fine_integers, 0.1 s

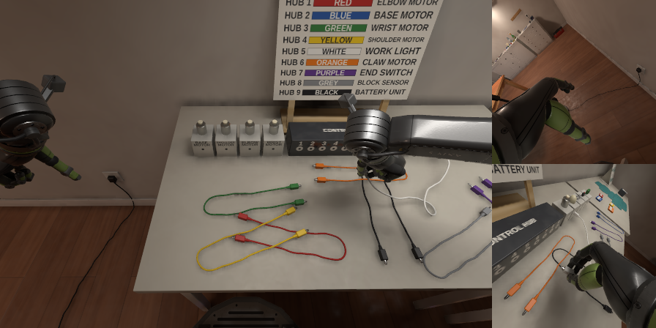R 438 -299 86, 13 2 -99, 17 -98 0, 5, tips 15 37 124, 24 59 125, 5 57 125, -10 42 56, -22 42 51. L 382 426 147, 3 0 -100, -1 -100 0, 96, tips 15 12 123, 23 -106 124, 6 -106 125, -10 -40 66, -21 -39 60. Base. Head 0 52. Camera 97 1 553, 62 0 -79, 0 -100 0
43838,-29884,8640,-31131,-2710,-2062,541,1452,3719,12408,2363,5859,12527,515,5662,12501,-1005,4226,5630,-2173,4150,5127,38211,42635,14720,31402,-163,505,9600,1506,1226,12300,2327,-10557,12428,596,-10614,12531,-976,-3985,6610,-2147,-3899,5987,0,0,0,-4,9059

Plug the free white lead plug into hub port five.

43623,-29645,7255,-31217,-2033,-2052,0,1856,6490,11124,2086,4477,12029,503,4373,11861,-1052,4178,5679,-2107,4064,5192,38208,42619,14731,31405,-162,502,9600,1501,1195,12310,2312,-10563,12425,599,-10616,12531,-978,-3989,6591,-2130,-3899,5984,0,2,2,-7,9058
